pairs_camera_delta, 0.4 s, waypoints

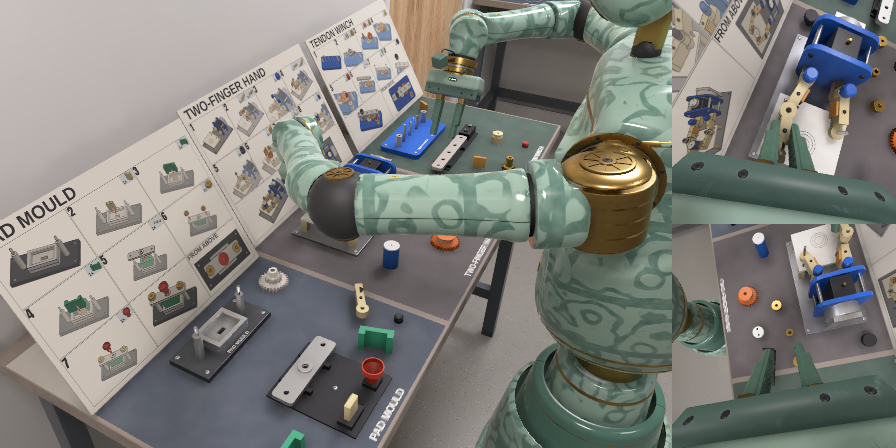R 229 -199 1279, -21 96 19, -88 -27 40, 30. L -30 -56 1217, 18 42 89, 94 20 -28, 13. Base. Camera 1539, 0 -81 -58

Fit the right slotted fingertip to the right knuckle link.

R: position x=+0 y=+0 z=+0 | L: position x=+0 y=+11 z=+9 grip=-13
